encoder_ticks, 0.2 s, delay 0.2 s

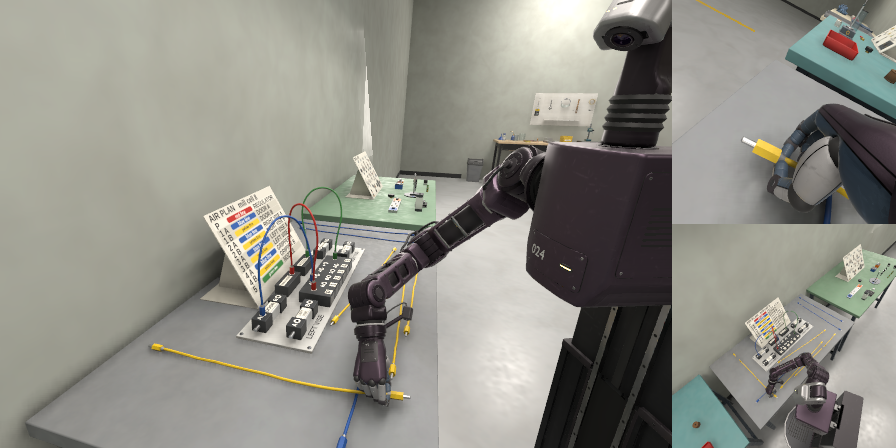R joints 24 40 -52 103 75 -60 -26, 348 -55 11, -29 10 -95, 34 94 0, 0, tips 15 30 90, 16 45 91, 6 37 54, -8 35 48, -18 34 44. Torso joints 772. Base. Camera 499 452 541, -8 -95 -31, -100 8 2
2319,2507,1455,3225,2899,1363,1752,0,15,30,90,16,45,91,6,37,54,-8,35,48,-18,34,44,772,0,0,2048

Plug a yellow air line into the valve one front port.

2374,2589,1502,3385,2931,1291,1852,0,17,45,81,19,31,82,6,38,52,-9,36,46,-18,35,43,772,0,0,2048
